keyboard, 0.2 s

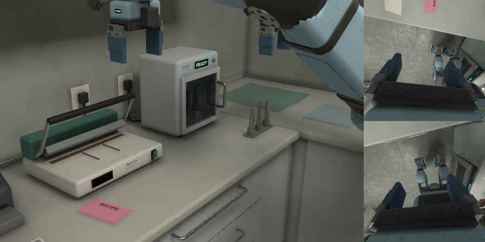R 254 206 1150, 0 100 0, 62 0 78, 94. L -93 165 867, -1 100 1, 62 0 78, 94. Camera 1512, 0 34 94, 100 0 0

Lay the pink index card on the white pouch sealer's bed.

L> a11 f8 s14 i2 q1 j3
